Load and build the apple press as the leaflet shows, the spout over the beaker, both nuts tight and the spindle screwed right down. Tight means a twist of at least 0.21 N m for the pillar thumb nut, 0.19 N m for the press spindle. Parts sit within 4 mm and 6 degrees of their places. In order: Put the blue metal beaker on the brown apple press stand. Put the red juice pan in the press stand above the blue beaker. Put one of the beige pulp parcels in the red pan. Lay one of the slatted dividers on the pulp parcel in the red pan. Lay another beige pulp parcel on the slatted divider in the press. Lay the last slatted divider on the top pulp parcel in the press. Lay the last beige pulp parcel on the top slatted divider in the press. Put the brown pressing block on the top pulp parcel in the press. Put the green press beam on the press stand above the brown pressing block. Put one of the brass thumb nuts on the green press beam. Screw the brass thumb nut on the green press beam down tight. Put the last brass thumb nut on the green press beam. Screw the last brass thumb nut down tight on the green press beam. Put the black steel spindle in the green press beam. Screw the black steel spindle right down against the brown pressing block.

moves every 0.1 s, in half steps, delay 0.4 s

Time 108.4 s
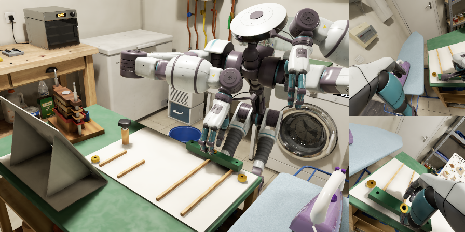C526 R541657496500600500436500423044t521526653i533590655m509591654e458604574 L603604497500600500517500598119t521514652i530370654m506370654e711592495

R501516498t500505500i500495500m500495500
R503508499t500508500i500492500m500492500
Rt500509500i500495500m500490500
R500502500t500503500i500501500m500496500
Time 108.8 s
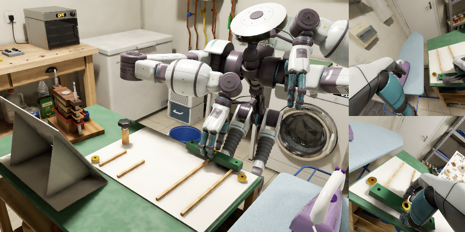C526 R541662496500600500436500423044t521526653i533590655m509591654e458607574 L603604497500600500517500598119t521514652i530370654m506370654e711592495

Rt500503499i500497499m500499499
Rt501513496i500492498m500495497
Rt502522494i499488497m499490496
Rt502524493i499488497m499489496
